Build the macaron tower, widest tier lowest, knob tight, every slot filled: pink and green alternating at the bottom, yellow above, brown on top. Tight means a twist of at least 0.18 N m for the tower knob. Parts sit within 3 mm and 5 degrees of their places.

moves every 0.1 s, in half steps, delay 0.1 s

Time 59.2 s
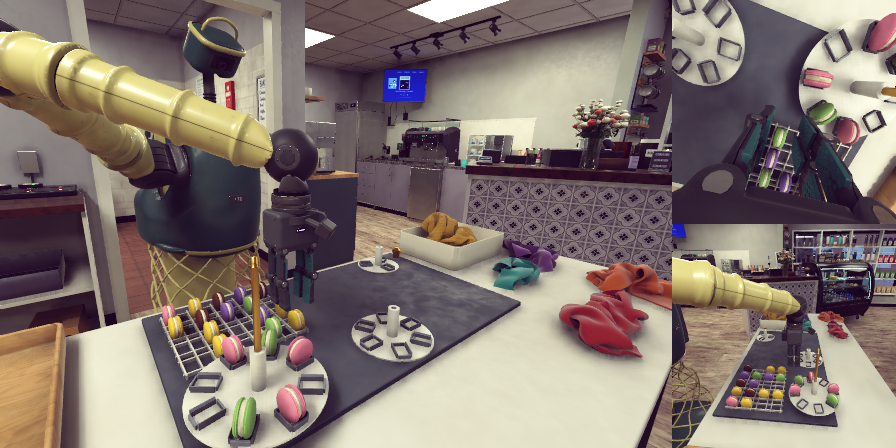C514 R482565380500600499422500438033e367471385

R466538529502502500500
R484520517
hold
R500500500500502502500
hold
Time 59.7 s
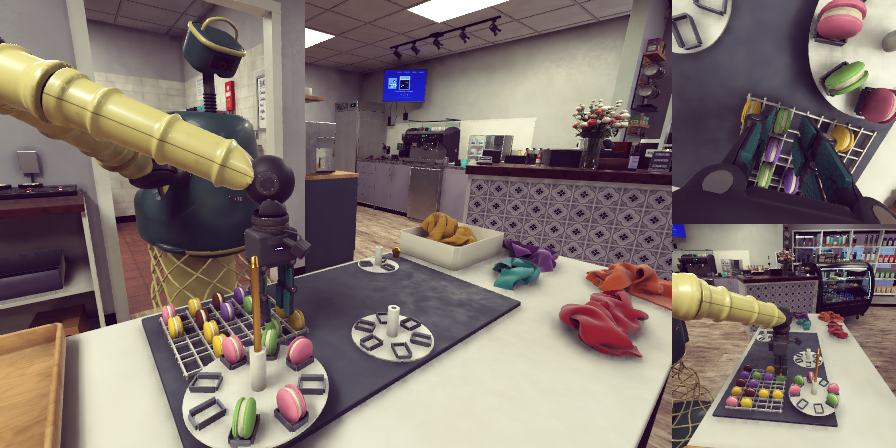C514 R474574387501600500421500439033e361473383

hold
hold
hold
R500522502
R499544502
R500548502
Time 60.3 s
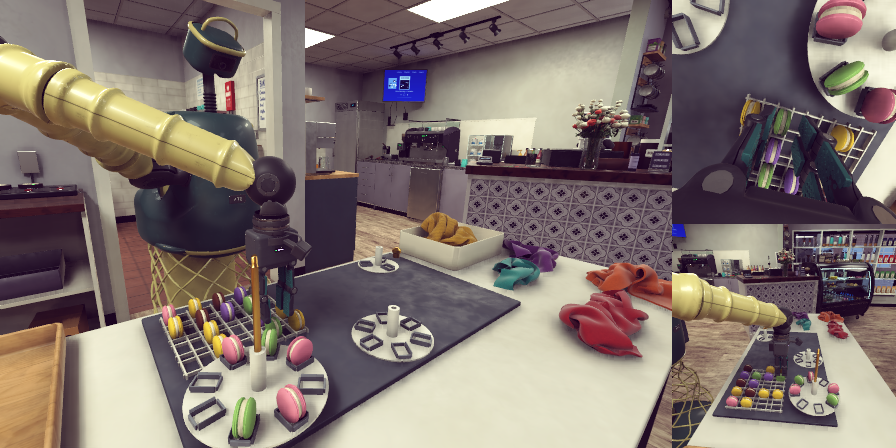C514 R474575387500600500420500440033e362473383

R500536502
R500518502
R500506502
hold
hold
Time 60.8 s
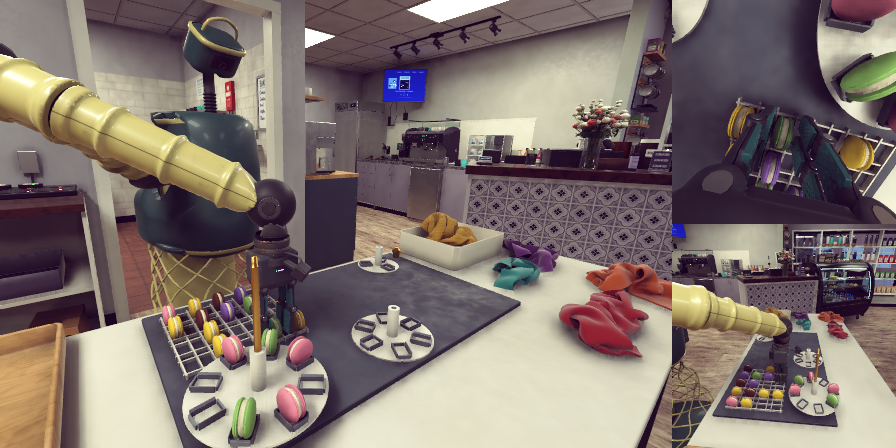C514 R474584387500600500420500440033e364477382

R500498500500500500467
hold
hold
hold
R500496502
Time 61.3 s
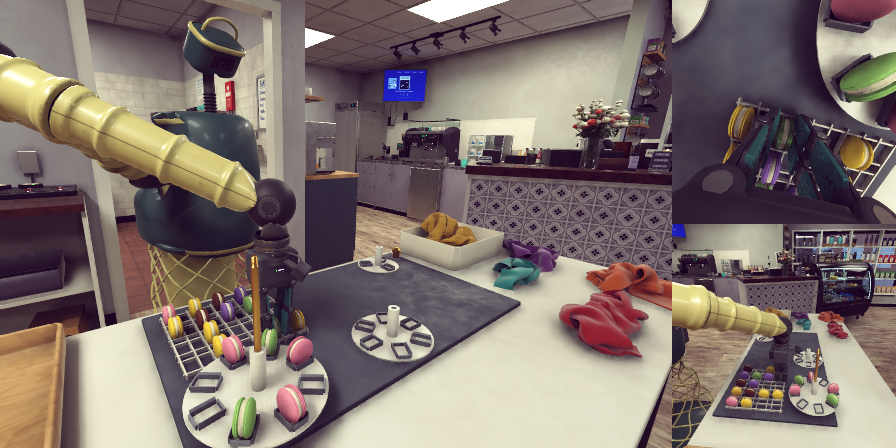C514 R474584387500600500420500440021e364476382

R500476502
R505454497500496500500
R520440481500484500500
R533440461500472500500
R543448450500466500500
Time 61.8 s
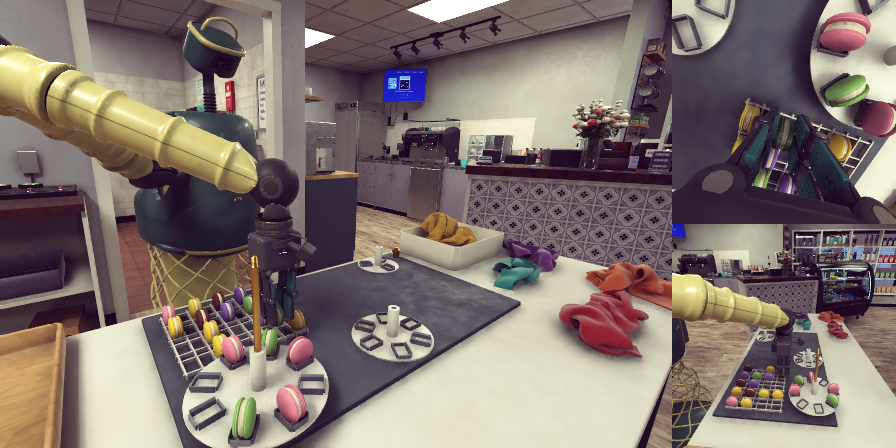C514 R477573384500600500425500433021e364474383

R548450445500464500500
R546452443498464500500
R544456446498462499500
R540466438498462499500
R534476432500464500500
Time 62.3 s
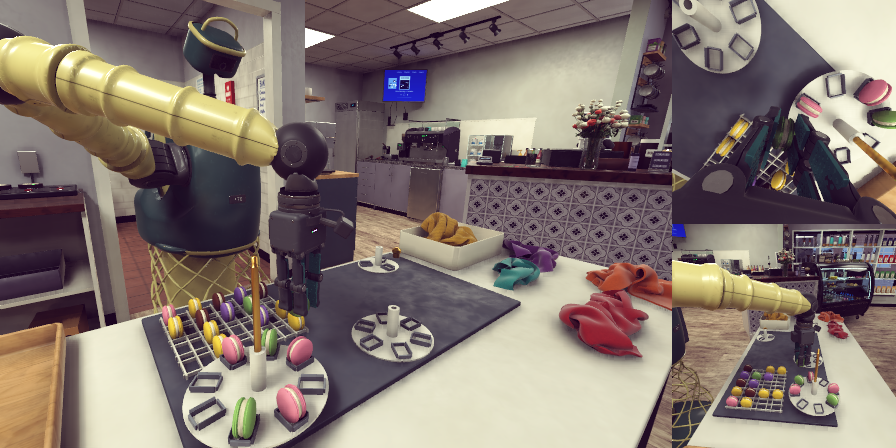C514 R489560368500600500453500412021e372474384

R529494427500464500500
R521514427498462499500
R513538435498462499500
R507552447498464500500
R504552466498472500500
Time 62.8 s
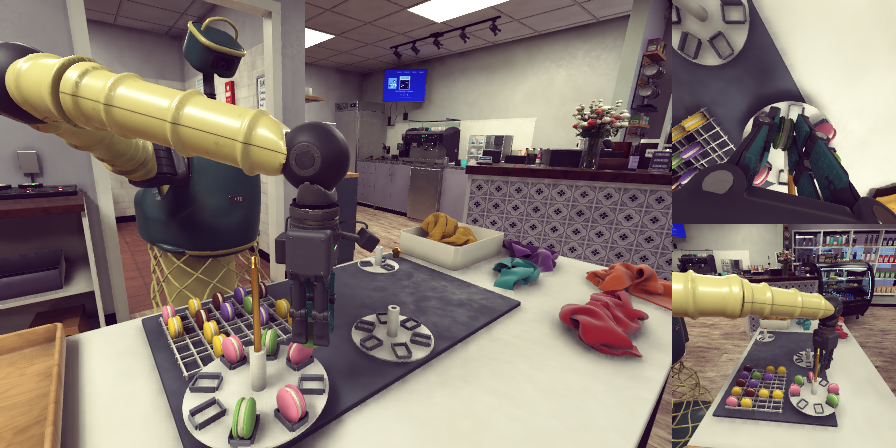C514 R495564349500600501487501401021e382481383

R502540485498480499500
R501522498498488499500
hold
hold
hold
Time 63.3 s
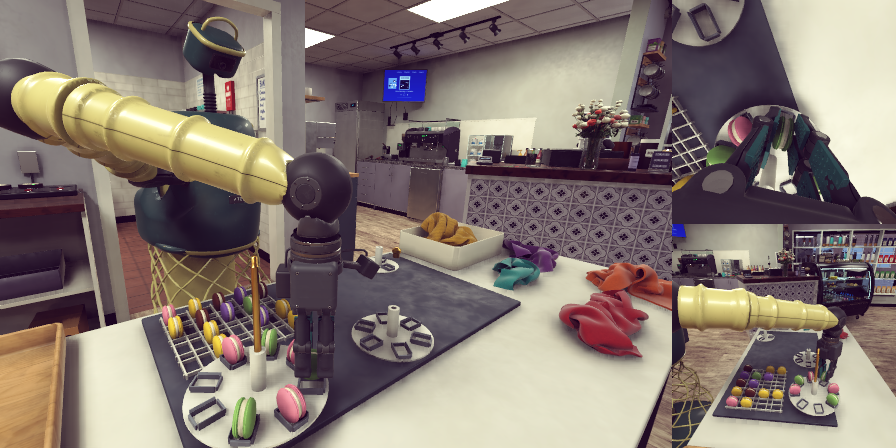C514 R496571346500600500500500400021e384487382

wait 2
R500504502
R502512501
R502518500
R502520500
R500512502
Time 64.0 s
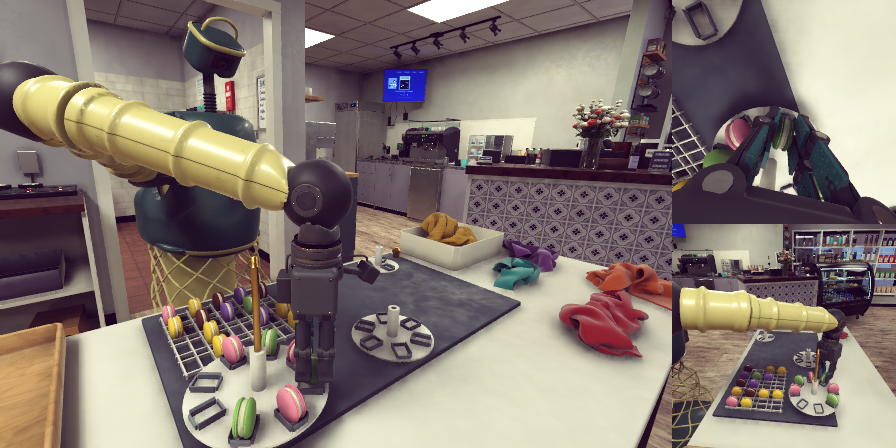C514 R496574346500600500500500400021e385488382

hold
hold
hold
R500502500500500500515
R500500500500500500512
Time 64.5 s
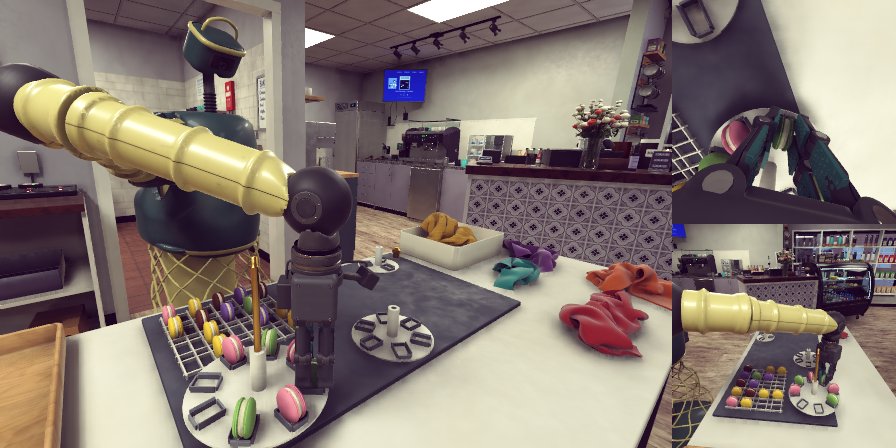C514 R496575346500600500500500400021e385488381

hold
hold
R500486502
R500464502
R497442513500504500500
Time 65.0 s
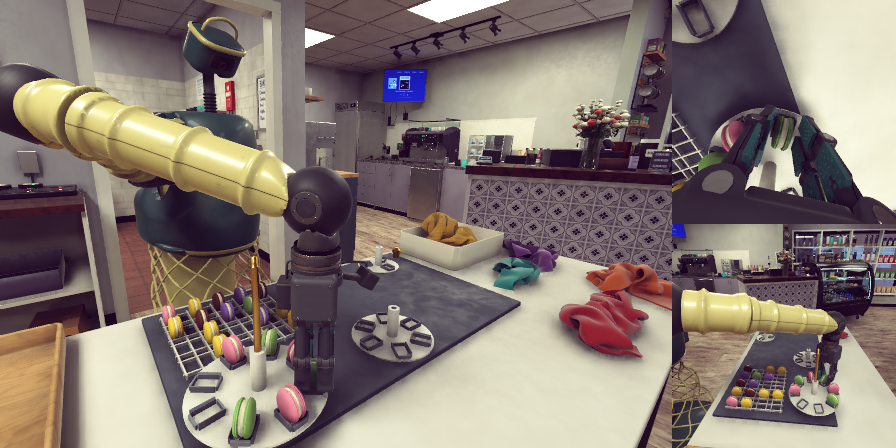C514 R496574346500600500500500400033e384488382

R490428535500508500500
R484428560500516498500
R479444580501526498500e451462504
R474466593501532498500
R467484597499536496500
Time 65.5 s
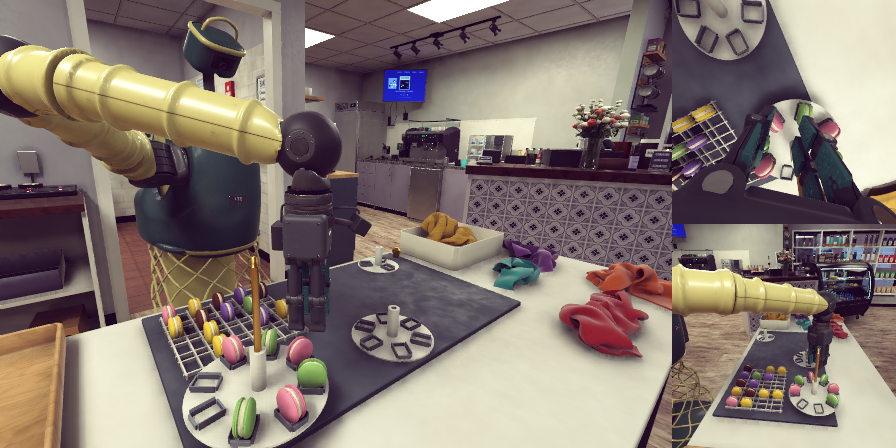C514 R493558358502600499487500401033e376478383

R456500596499536496500
R446514590501536498500
R443528584501536498500
R442536581501536496500
R437538580500536498500
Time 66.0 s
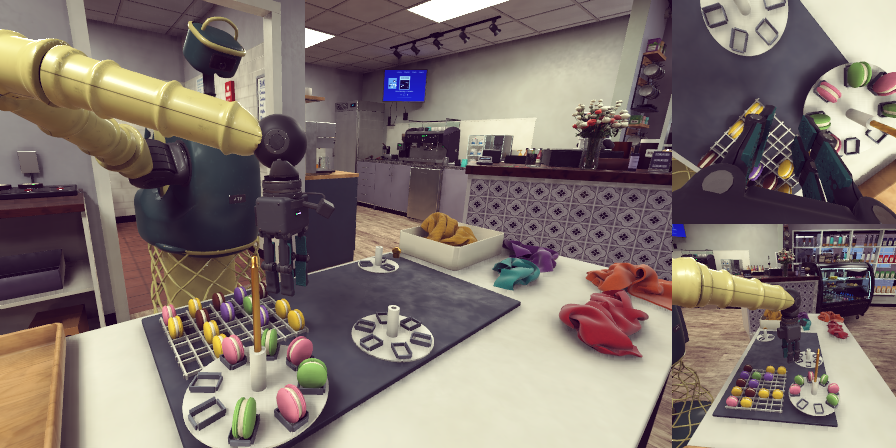C514 R480559382505600497455499411033e361471384

R437536580500536498500e455500501
R439536577500534498500e457504501
R438538573500534498500e463502501
R444534564500530498500
R457524550498524499500
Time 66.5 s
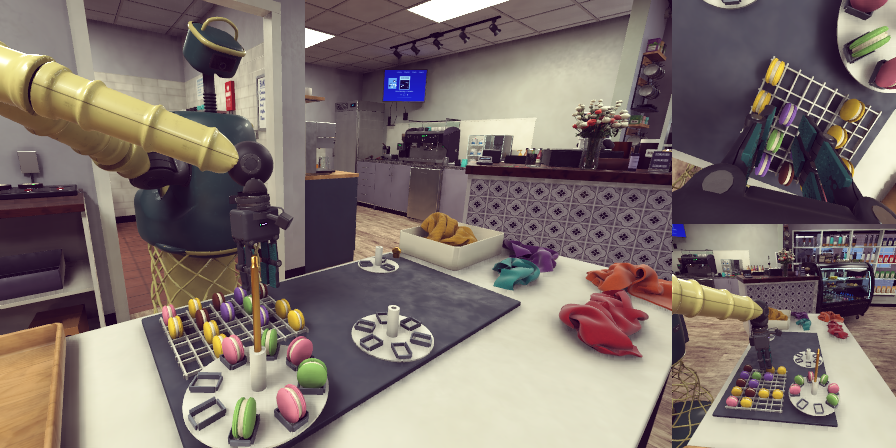C514 R463569403507600493428500431033e348470385

R472516530500514500500
R489506513
hold
hold
R500522502
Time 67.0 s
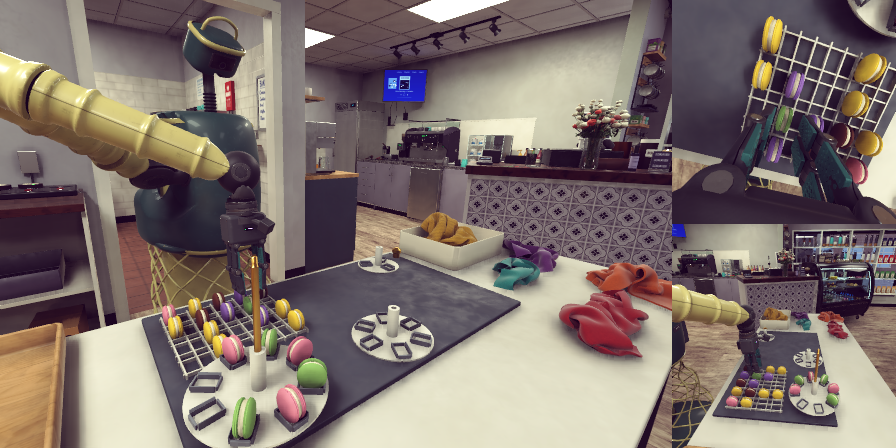C514 R456573410507599492420500439033e345470385

R500544502
R500550500
R500540500
R498520500
hold
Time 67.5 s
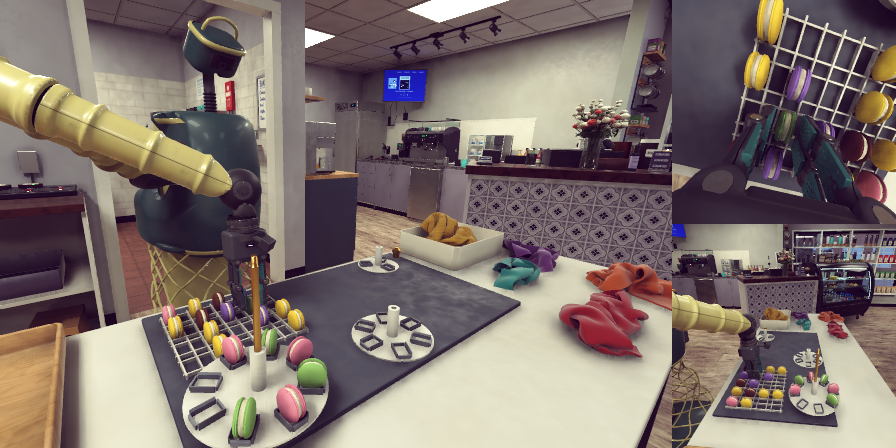C514 R456583411506600492421500439033e349473383

hold
hold
R500500502500502500467
hold
hold
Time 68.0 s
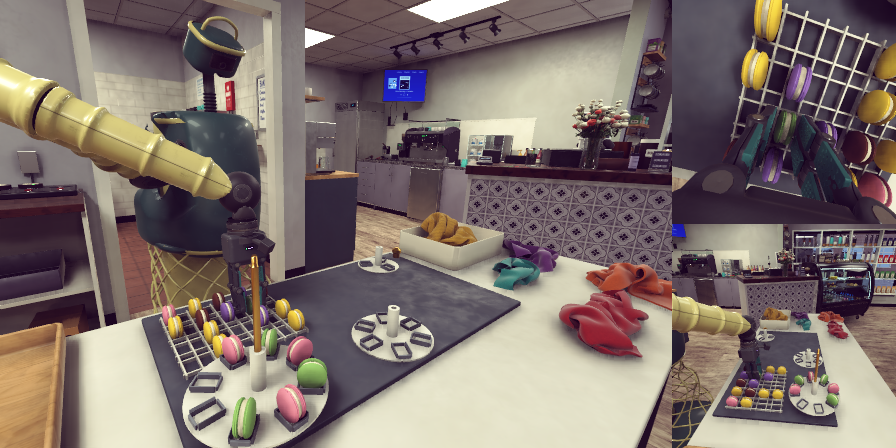C514 R456583411506599492420500440023e349474383

hold
R500496500
R500474500
R500452494498496500500
R499438469498484499500e461492508
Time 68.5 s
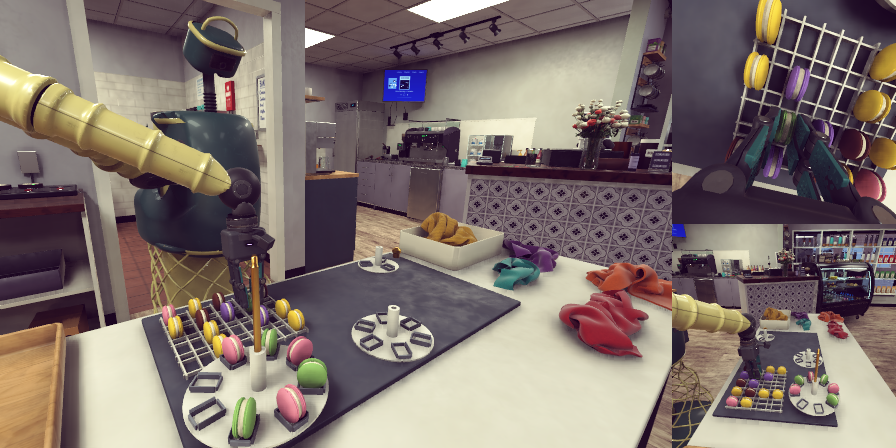C514 R456580410507599492420500440021e348473384

R496438441498472499500e444504506
R493450415498466499500e445514503
R493464405497464497500
R494470403497464497500
R492472403495462497500
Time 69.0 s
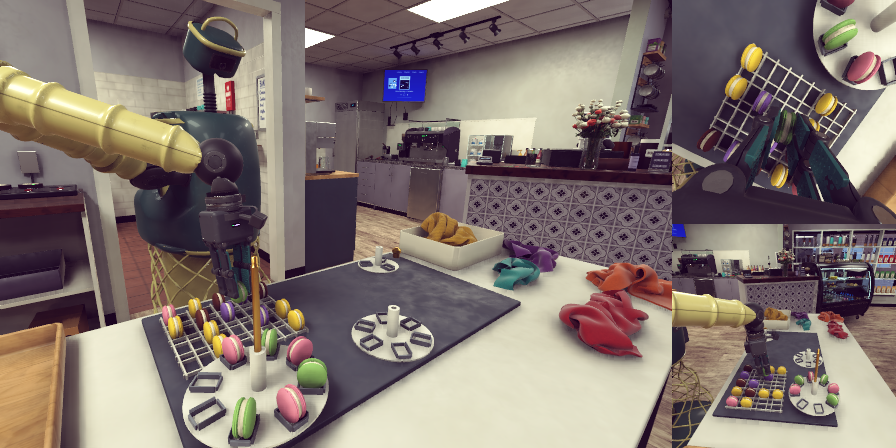C514 R455566390511599493441501420021e334474385

R496476400495462497500
R499480399497462495500
R502488401497462497500
R504498400497464497500
R511516404497464495500
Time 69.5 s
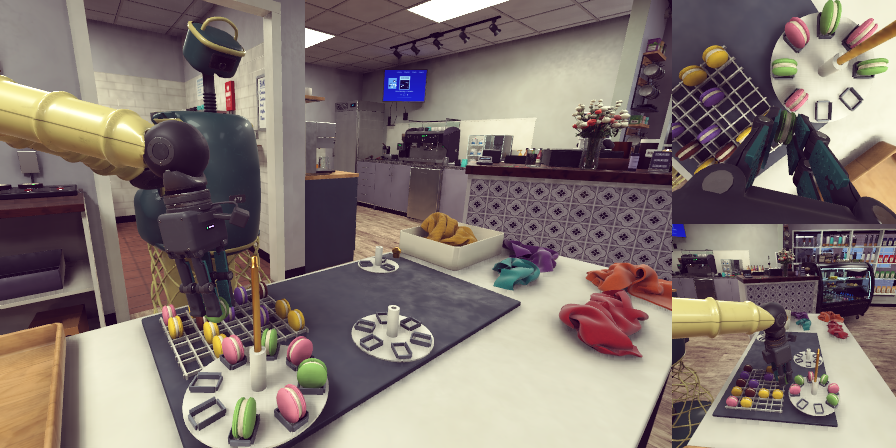C514 R454561363517599496473501404021e328480384

R514534414499464494500
R510544440499470496500
R506542467497480497500
R503524489498490499500
hold
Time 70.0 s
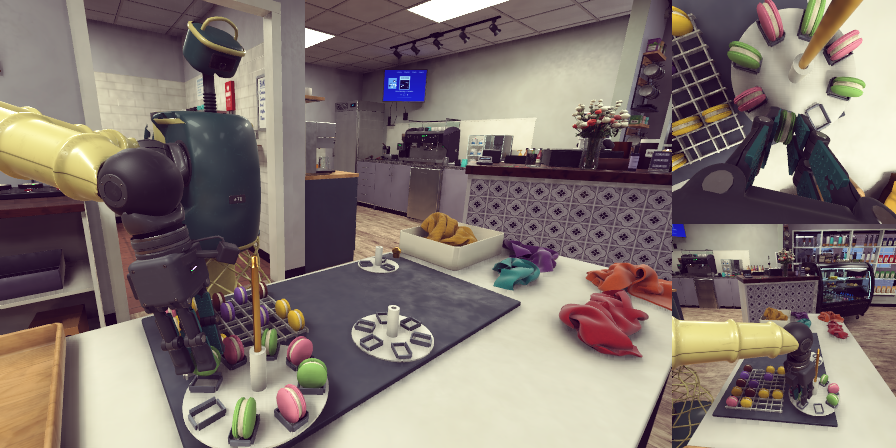C514 R456570345521598500499500400021e332487381

hold
R500500502
hold
hold
R500500502
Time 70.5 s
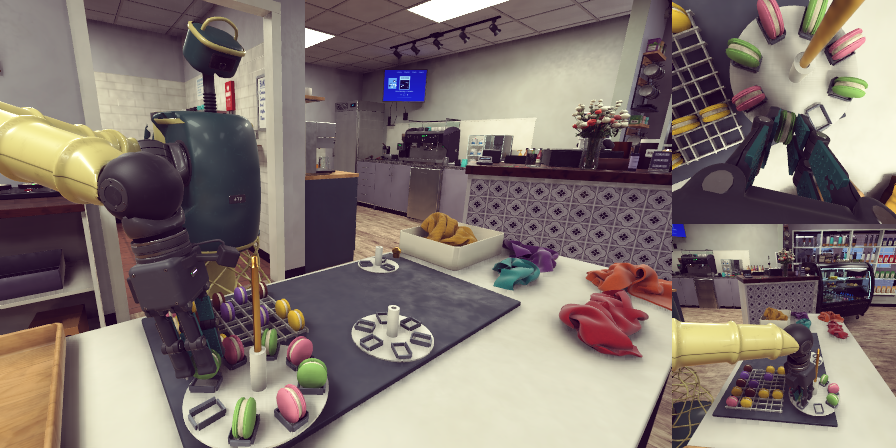C514 R456571345521598500500500400021e333487381

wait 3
R500504502
R499510504
R499516504
R501518504
R502512501
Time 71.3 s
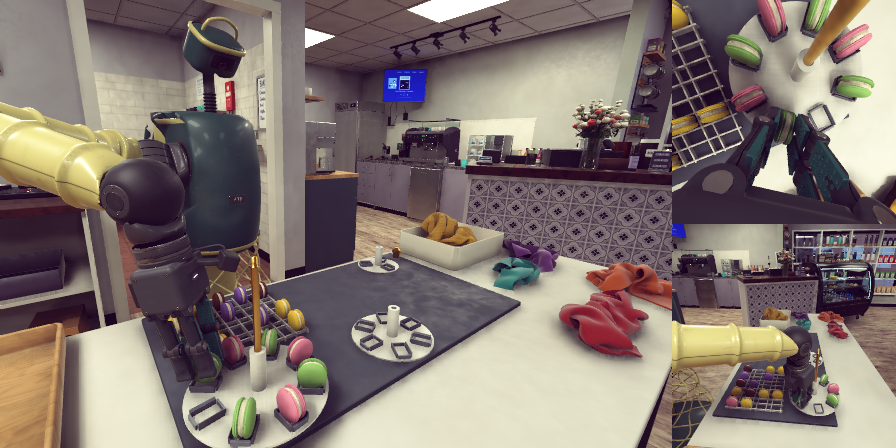C514 R456573346520598500500500400021e333488381

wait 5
R500498502
hold
hold
R500498502500500500514
R500498502500500500512
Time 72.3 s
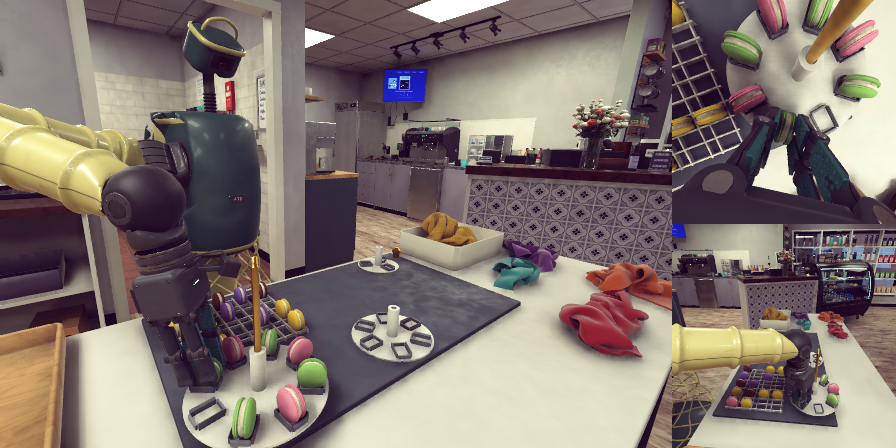C514 R456575346521598500500500400021e333488381

hold
hold
R500488502
R499468502
R495450514498506500500
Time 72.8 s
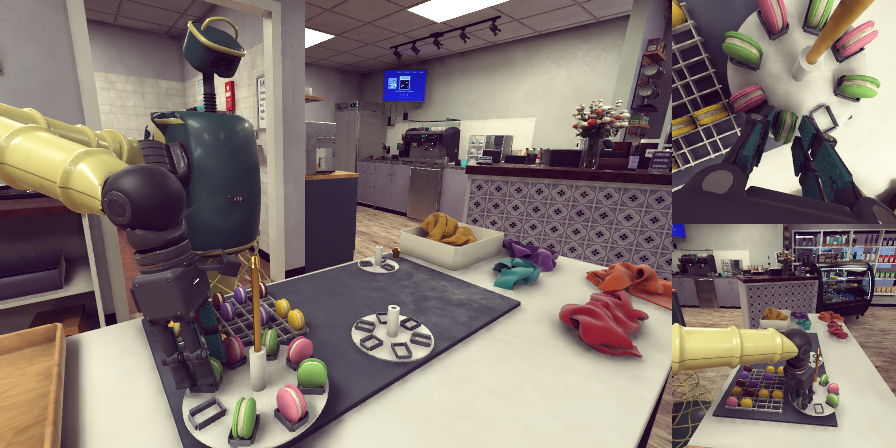C514 R456574346521598500500500400033e333488381

R490442535499518504500
R480452552501526506500
R469474564502530508500e464490511
R459496568502532508500e462494512
R453508569502534508500e462496512
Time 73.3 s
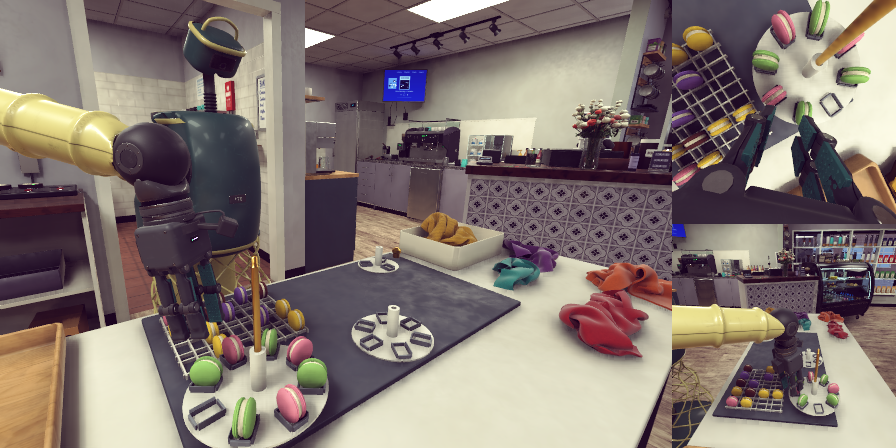C514 R452562356517599497482500402033e326483384

R452512570504534507500e462502512
R449516568504534509500e463508509
R448522565504532509500e465510509
R448526563504532507500
R448524565506534507500
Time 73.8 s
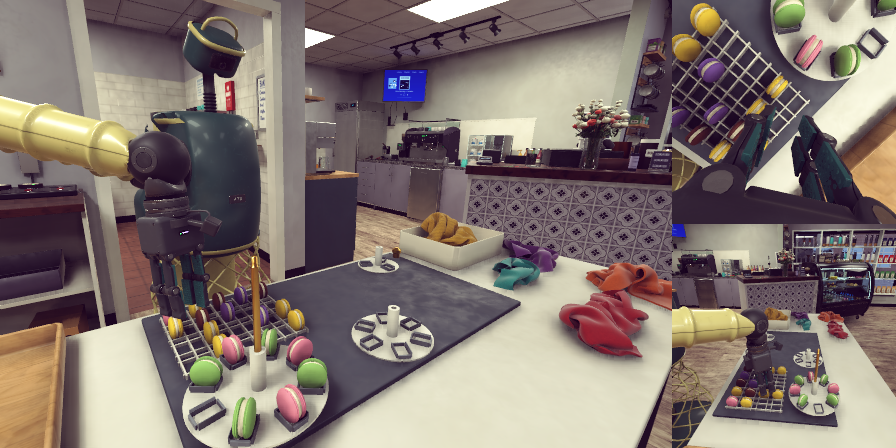C514 R438566374509599495452500412033e315484387

R448522565506534507500
R450522562506532507500
R453520561508532506500
R458518554506528507500
R467512541505522505500
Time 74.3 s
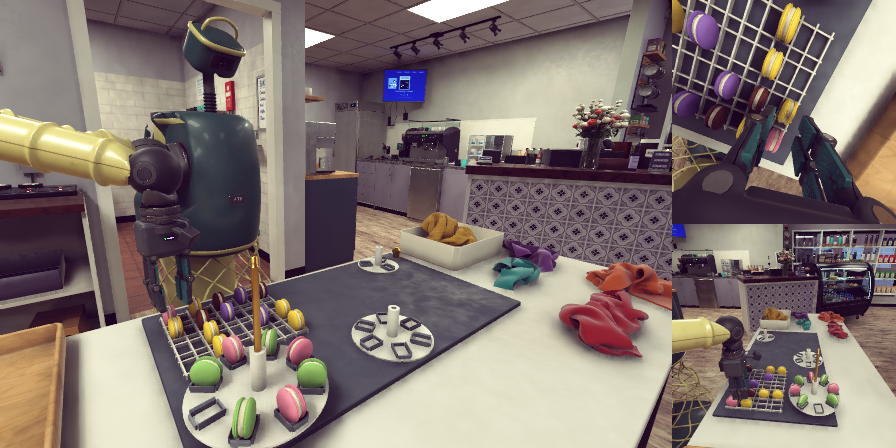C514 R424572391503600498427500431033e305489390

R482508525503514503500
R493504512
hold
hold
hold
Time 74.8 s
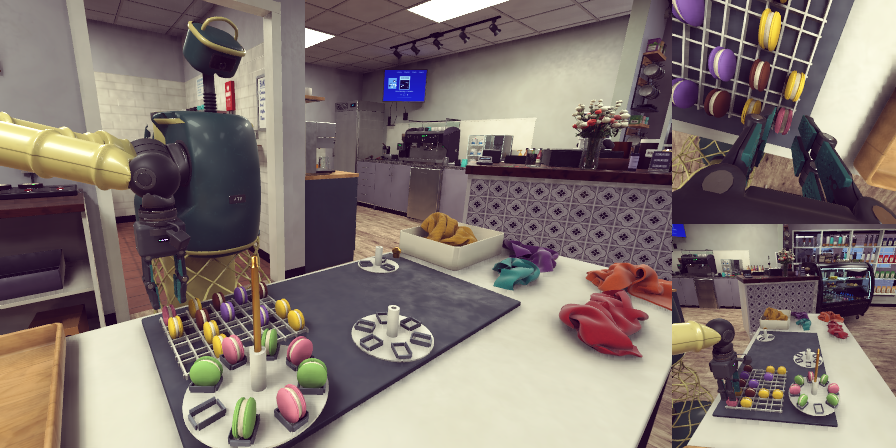C514 R419574397500600499420500440033e302491391

R500520500
R502540500
R502544500
R502536500
R500520500
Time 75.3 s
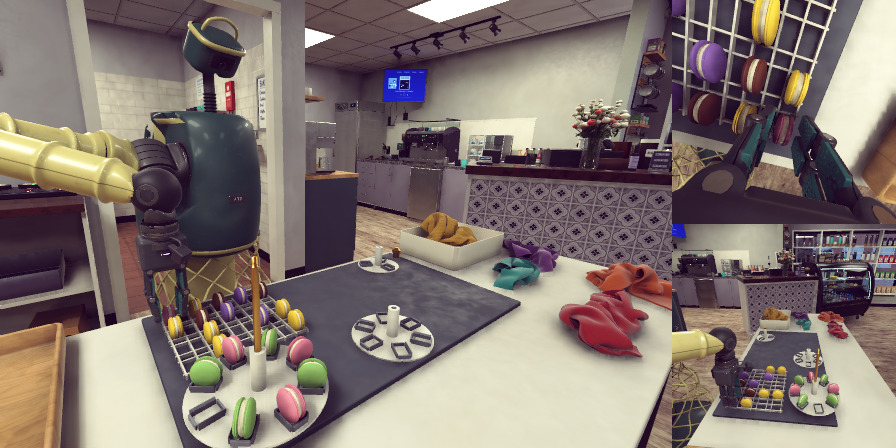C514 R419582397500600500420499440033e304492390

R500504502
hold
hold
R500498500500500500467
hold
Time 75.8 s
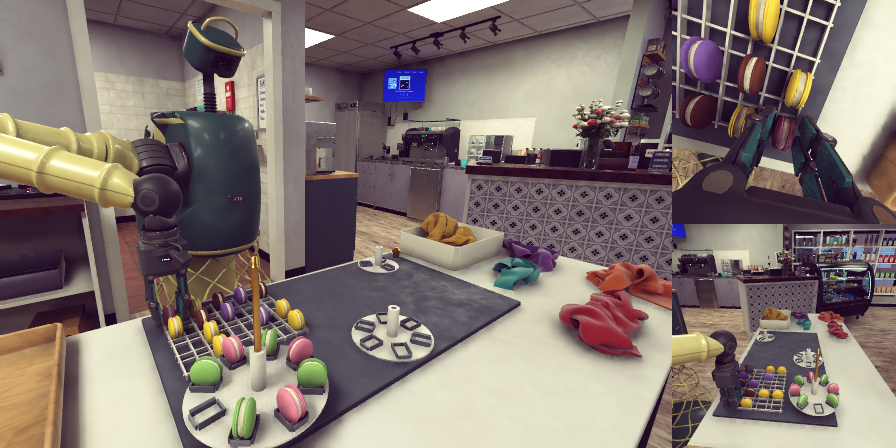C514 R419584397500600500420500440033e304492389

hold
hold
R502496501
R500478502
R501456498500502500500e487500505
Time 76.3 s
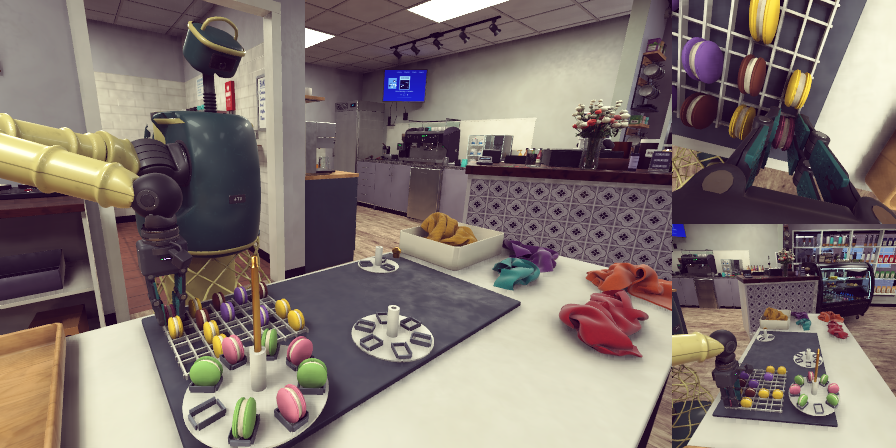C514 R419583397500600500420500440021e304492389

R511442485500514500500
R522440466500526500500
R533450452500532500500
R538460445500534500500
R537468443500536500500
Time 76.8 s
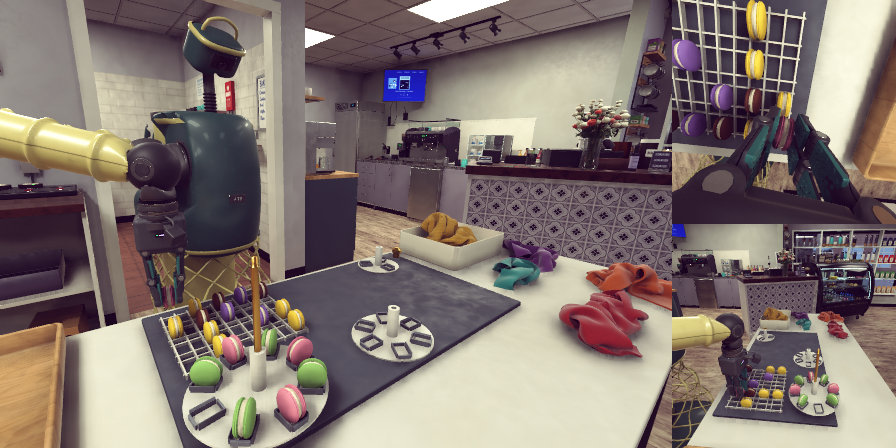C514 R424569389500600500410500457021e305488390

R539472441500536500500
R541474440500536500500
R545474439498536500500
R542476438498536500500
R542478438498536500500
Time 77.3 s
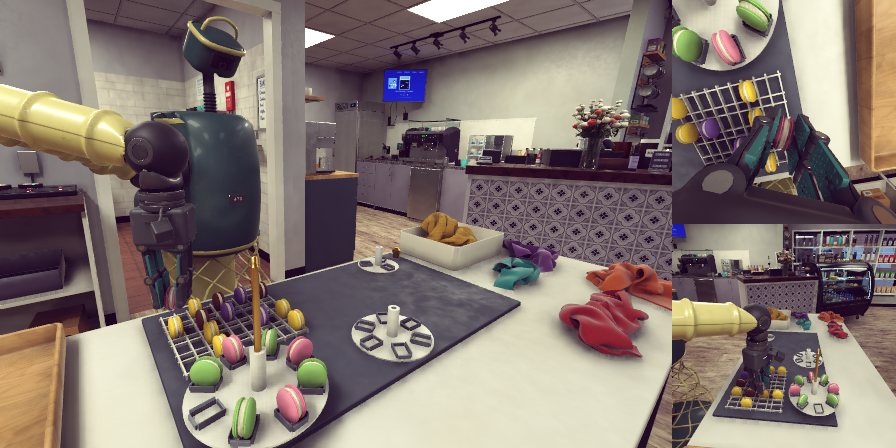C514 R436561372500600501401500490021e318479388

R543484440498536499500
R545488439498536499500e551488491
R544492437500536500500e553492491
R542496436500536500500e556492492
R542502436498536499500e556494492
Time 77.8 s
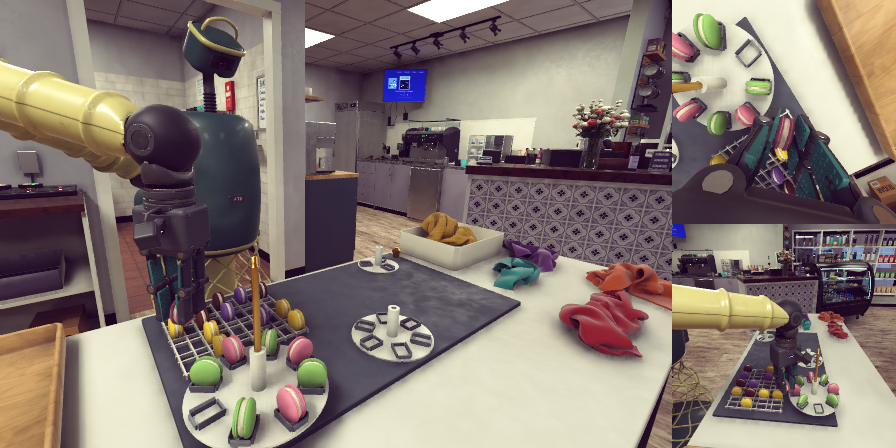C514 R447558355499600501403499525021e333474385

R540508436498536499500
R540518438498536500500
R541526440498536500500
R539536449498536499500
R531544457498534499500
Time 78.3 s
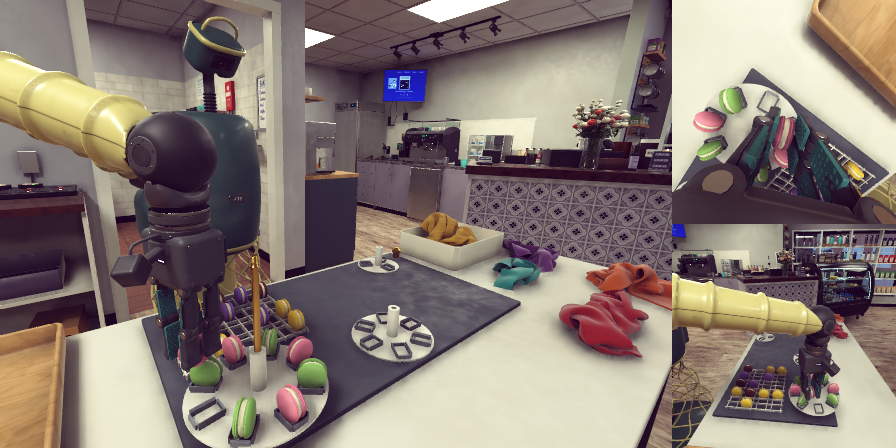C514 R459562337499600501417499556021e350474383

R518544473498528499500
R509536487498520499500
R501520498
hold
R500500502500500500500
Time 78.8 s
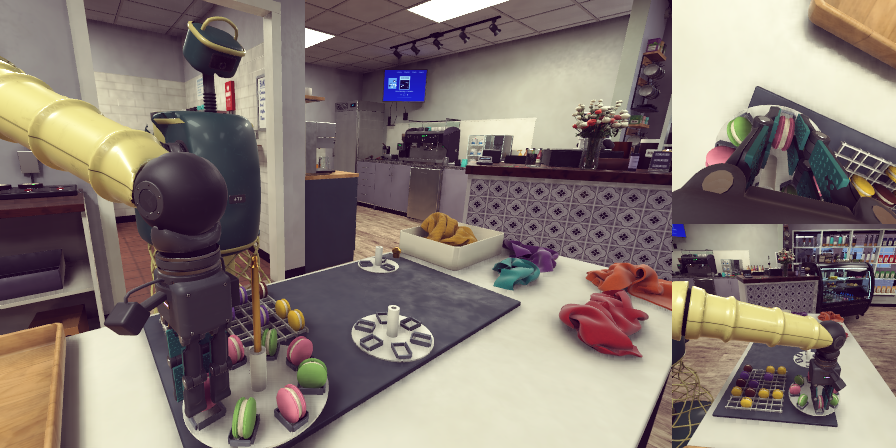C514 R462571332500600500429500571021e359478382

hold
hold
R500502500
R500508502
R500516502
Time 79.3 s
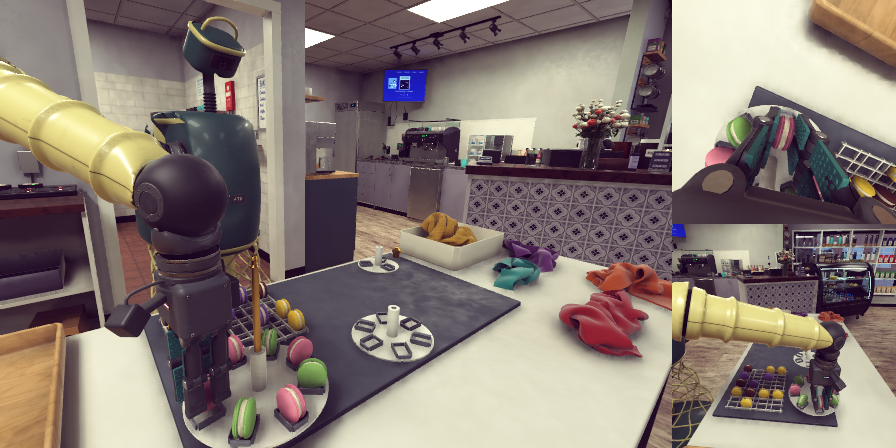C514 R462572332500600500429500571021e359478382

R500520502
R500514500
hold
hold
R500502502500500500515
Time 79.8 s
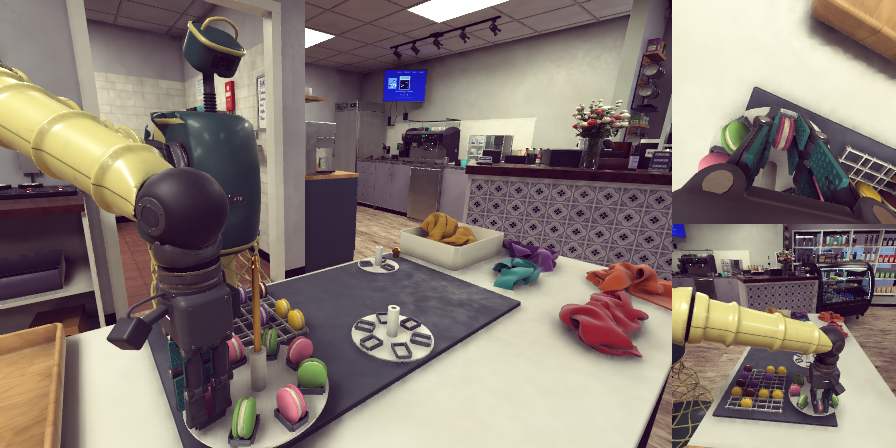C514 R462575332500600500429500571021e359479381

R500502502500500500512
R500500502
hold
R500494502
R500476502
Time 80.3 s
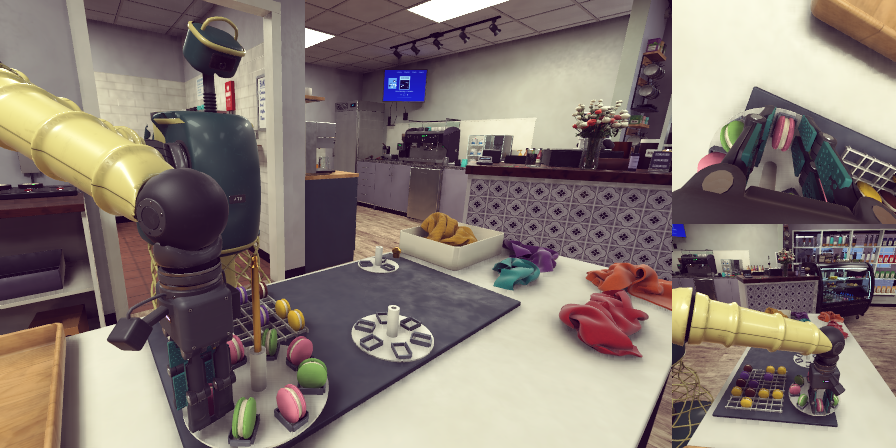C514 R462575332500600500429500571033e359479381

R500452502
R500420502
R500398502
R500390500
R500390500
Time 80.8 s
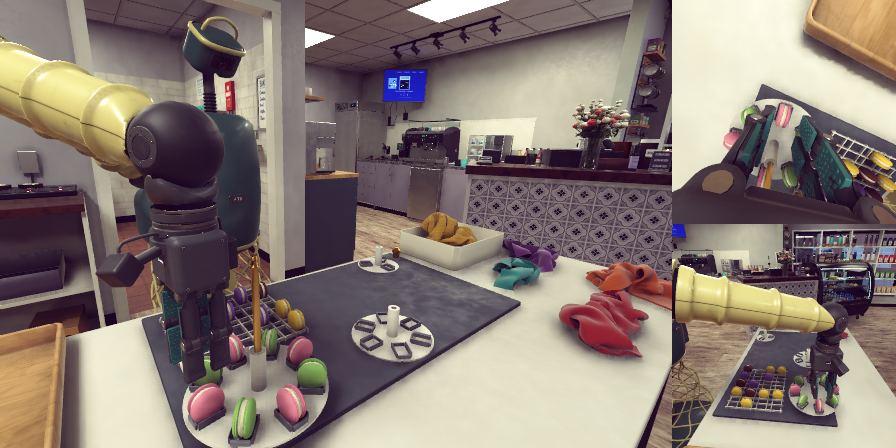C514 R462556332501600500429500571033e357473383

R500390502
R504390507e500466515
R514394515505502497500
R528406522510502491500
R551440541514504488500
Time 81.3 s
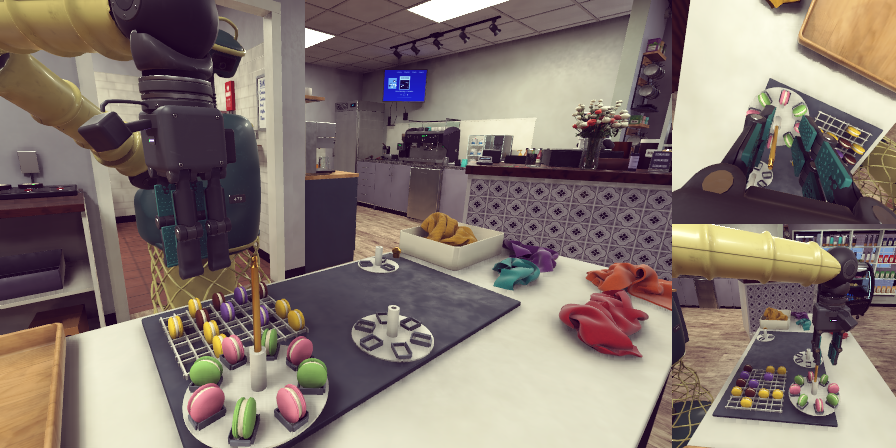C514 R464527334503600503430500571033e355463387

R573474560516506483500
R583496568516506482500
R583500570518504481500
R582504572518504481500
R583504576517506479500
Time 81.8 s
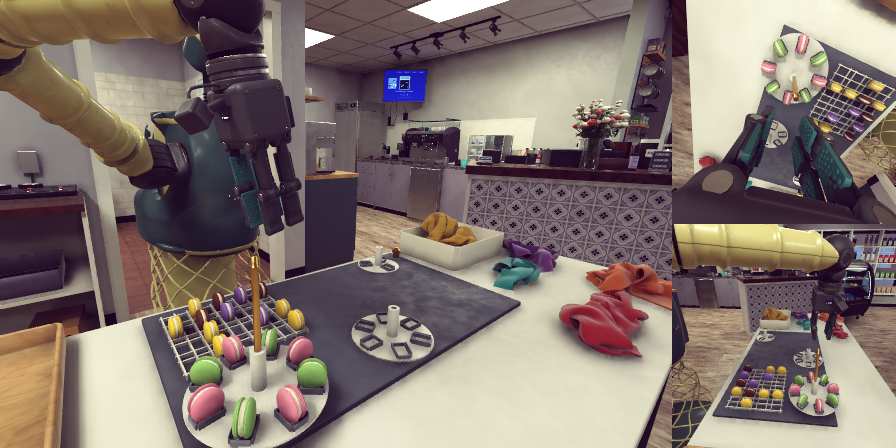C514 R484521350518597517433500574033e362462388

R586504580517506479500
R585504578517504479500
R587504575517504479500
R584506572517506479500
R579516569517506477500
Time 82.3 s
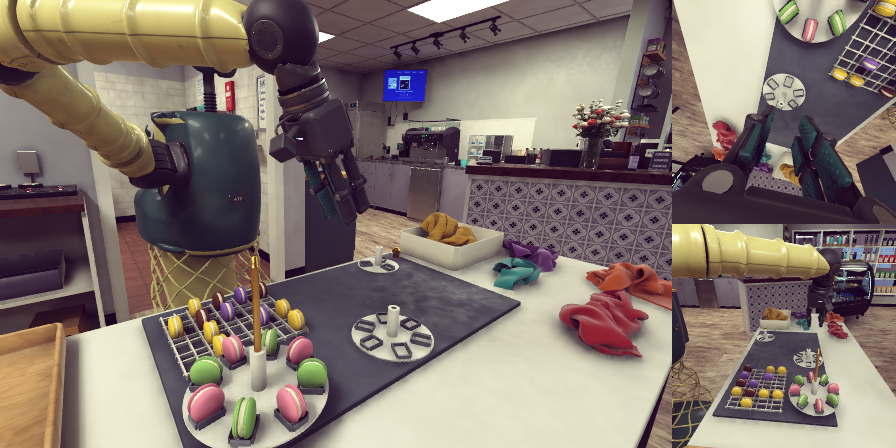C514 R507522371536588530437500577033e370466387

R571536561516506480500
R545566538511504485500
R520594516508502490500
R505606503e497560478
R500610500
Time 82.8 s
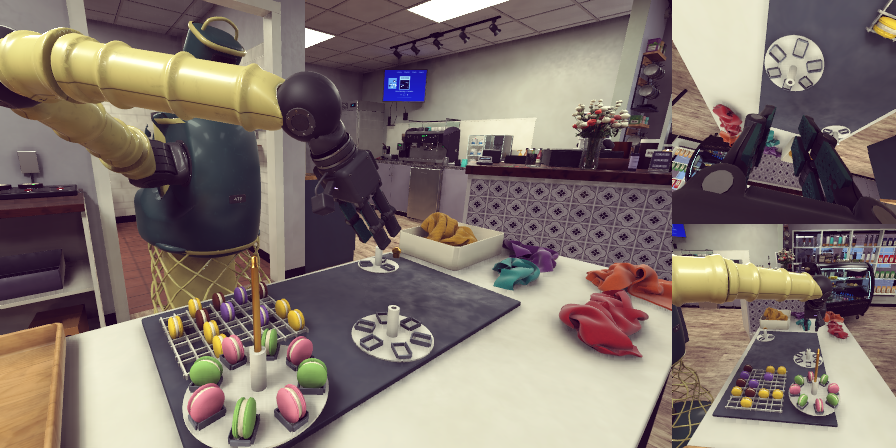C514 R520538382548579537439500579033e375475384

R501610506
R502606510
R506582509
R508556508
R506528509
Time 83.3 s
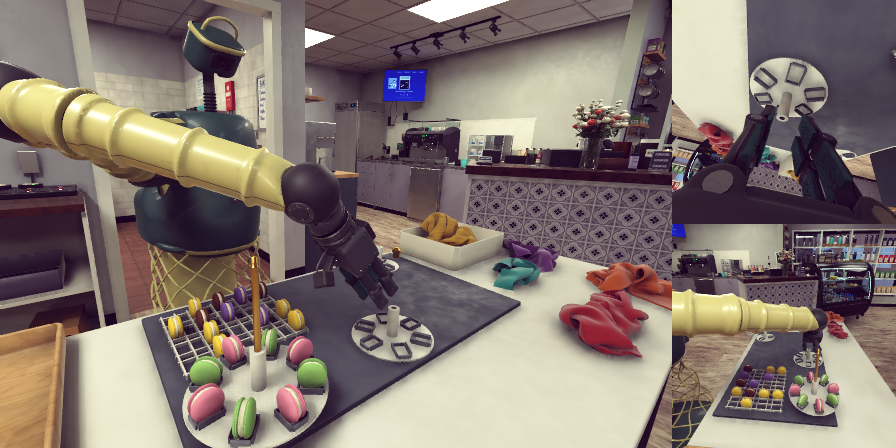C514 R521564383549579538439500579033e377488380

R503508505
hold
hold
R511516510500500500507
R524536521
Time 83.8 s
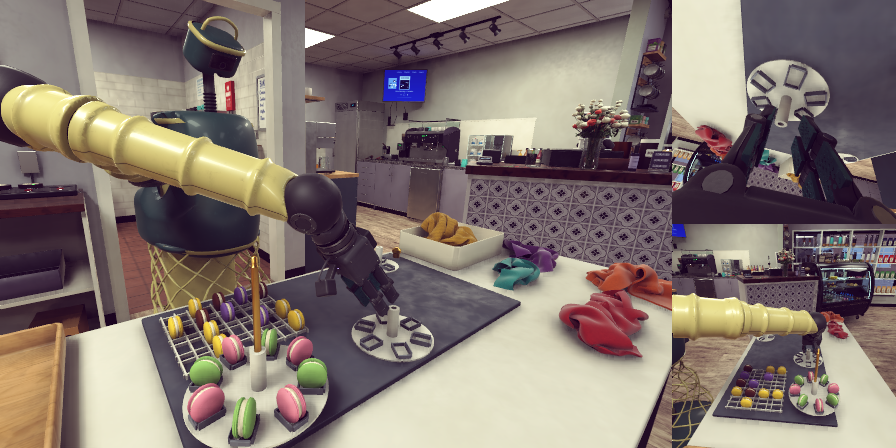C514 R522567384549579537439500580033e379489380

R536554528
R540558527
R533548523
R520532516
R508514506
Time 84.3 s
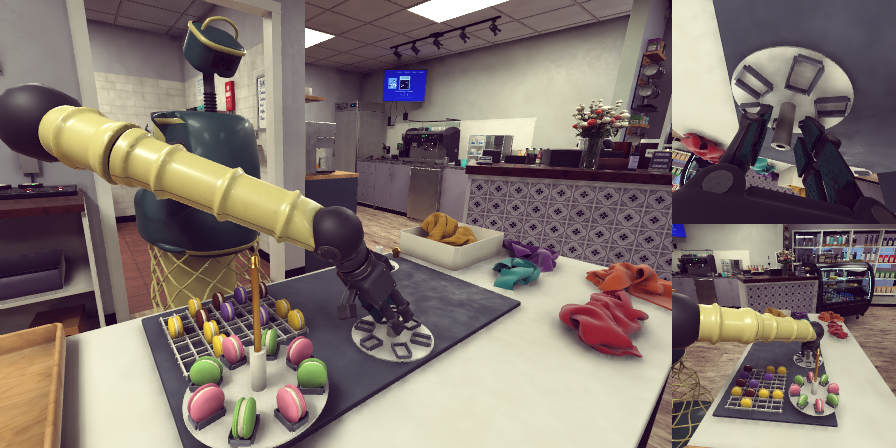C514 R530580390548579538439499579040e389495381

hold
hold
R500498502
hold
hold
R500500500500500500460
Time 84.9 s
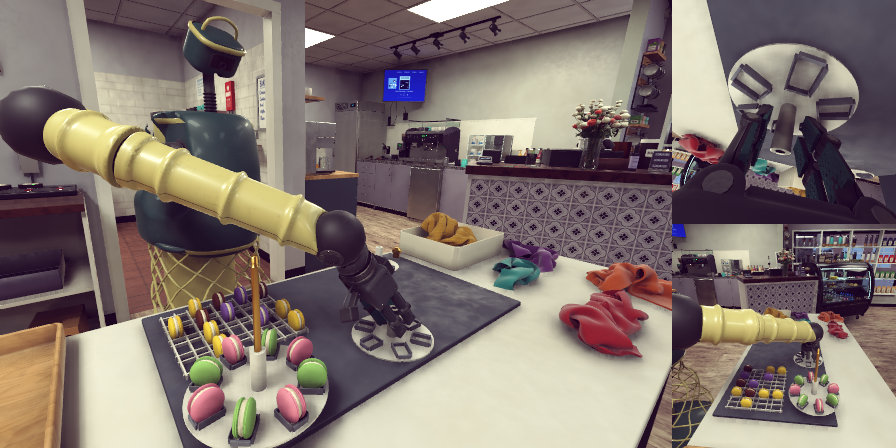C514 R531581391549579538439500579040e390496381

hold
hold
hold
hold
hold
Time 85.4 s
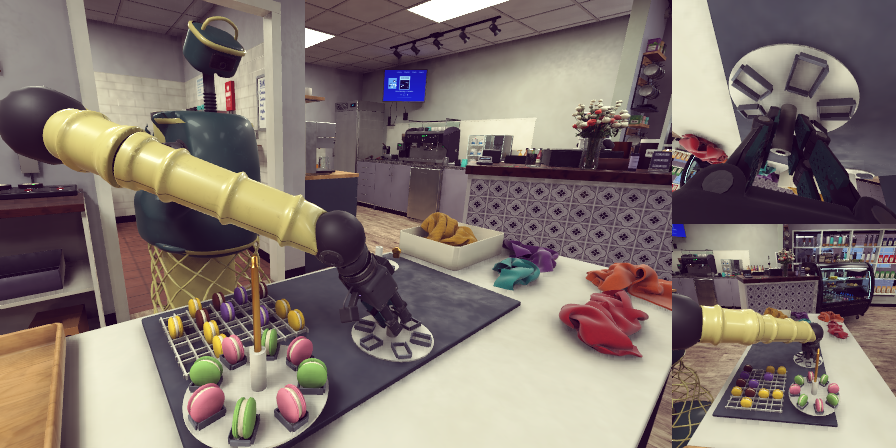C514 R531581390549579537439500579021e390496381

R500488500
R500468500
R500452500
R500450502
R500462502
R500482500
